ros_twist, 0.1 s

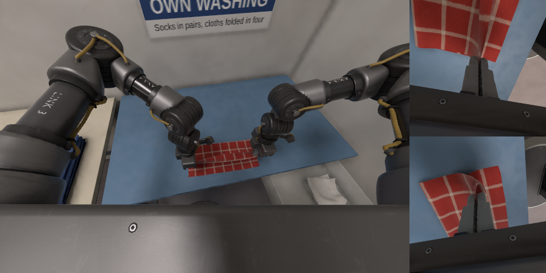R 389 -224 866, 0 1 -100, -99 -14 0, 2. L 342 60 865, 0 0 -100, -99 -14 0, 2. Base. Head 0 57. Camera 120 0 1414, 54 0 -84, 0 -100 0

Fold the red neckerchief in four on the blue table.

right_twist: {linear: {x: -0.056, y: -0.005, z: -0.094}, angular: {x: 0.00, y: 0.00, z: 0.00}}
right_gripper: {position: 0.004}
left_twist: {linear: {x: -0.061, y: -0.006, z: -0.100}, angular: {x: 0.00, y: 0.00, z: 0.00}}
left_gripper: {position: 0.002}
cmd_vel: {linear: {x: 0.000, y: 0.000}, angular: {z: 0.00}}
head: {pan: 0.00, tilt: 0.00}
